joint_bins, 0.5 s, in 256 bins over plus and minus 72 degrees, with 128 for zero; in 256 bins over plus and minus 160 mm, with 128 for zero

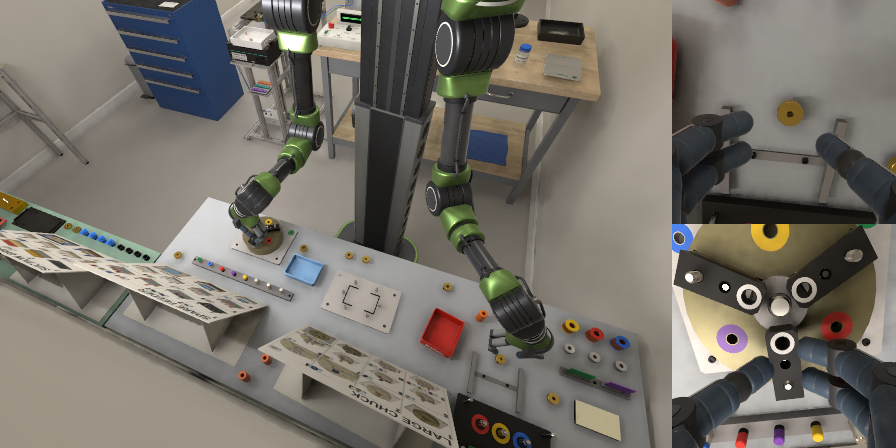R joints -10 -2 107 -41 -103 -97, 450 -226 933, 0 0 -100, -11 99 0, 15, tips 0 -15 144, 12 17 146, -12 18 146. L joints 40 11 91 -34 -81 -122, 412 582 932, 0 0 -100, -17 99 0, 42, tips 0 30 146, 12 -29 147, -12 -29 147. Torso joints 741. Base. Camera 798 337 1808, -48 -32 -81, -50 86 -4

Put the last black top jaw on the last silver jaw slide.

128 128 127 128 129 129 1 128 128 129 128 128 128 128 127 128 128 128 128 128 128 128 85 128 128 128 128 128 128 128 128 128 128 128 128 128
